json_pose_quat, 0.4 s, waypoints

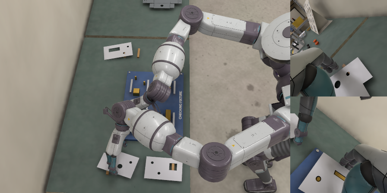R 818 147 893, 0 -8 -100, 100 0 0, 105, tips 21 -4 153, 30 122 155, 6 121 155. L 879 369 893, -10 4 -99, -28 -96 -1, 119, tips 21 14 151, 30 -127 154, 6 -130 154. Base. Camera 652 1089 2342, 7 -60 -80, -100 -7 -4
{"right": {"position": [0.818, 0.147, 0.893], "rotation": [0.029, 0.708, 0.705, -0.031], "gripper": 0.105, "thumb": [0.021, -0.004, 0.153], "index": [0.030, 0.122, 0.155], "middle": [0.006, 0.121, 0.155]}, "left": {"position": [0.879, 0.369, 0.893], "rotation": [0.014, -0.988, 0.142, 0.052], "gripper": 0.119, "thumb": [0.021, 0.014, 0.151], "index": [0.030, -0.127, 0.154], "middle": [0.006, -0.130, 0.154]}, "base": [0.000, 0.000, 0.000]}

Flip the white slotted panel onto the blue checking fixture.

{"right": {"position": [0.818, 0.147, 0.885], "gripper": 0.090, "thumb": [0.022, 0.007, 0.155], "index": [0.030, 0.115, 0.156], "middle": [0.006, 0.119, 0.154]}, "left": {"position": [0.879, 0.369, 0.894], "index": [0.030, -0.129, 0.154]}}
